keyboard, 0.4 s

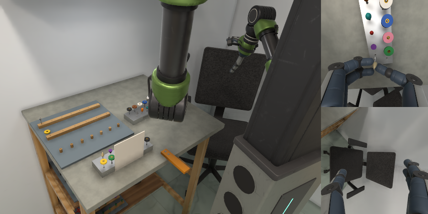R 360 368 1025, -16 65 74, -7 -76 65, 126, tips 0 -75 146, 12 74 147, -12 74 147. L 59 563 931, 0 100 0, -53 0 85, 1, tips 0 10 129, 12 -10 131, -12 -7 130. Base. Camera 629, 5 55 83, 100 -9 0

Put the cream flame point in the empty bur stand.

L> f12 x1
